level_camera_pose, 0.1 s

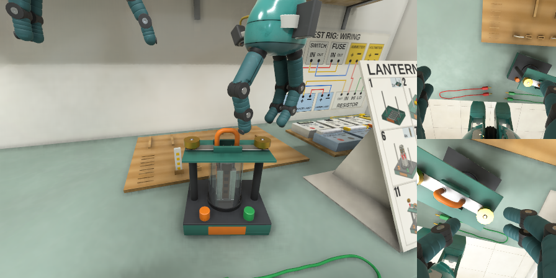R 85 74 245, 0 100 0, 83 0 55, 52, tips 0 -41 146, 12 28 147, -12 28 147. L -161 -43 273, 0 100 0, 96 0 27, 126, tips 0 75 145, 12 -74 147, -12 -74 147. Base. Head -16 24. Camera 1078, 0 41 91, 100 0 0
R521518311500600500583500555052t500500500i500500500m500500500 L460489318500600500596500527126t500500500i500500500m500500500 B500500500 E500500

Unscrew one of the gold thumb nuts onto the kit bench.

R521522310500600500583500555036t500512500i500492500m500492500
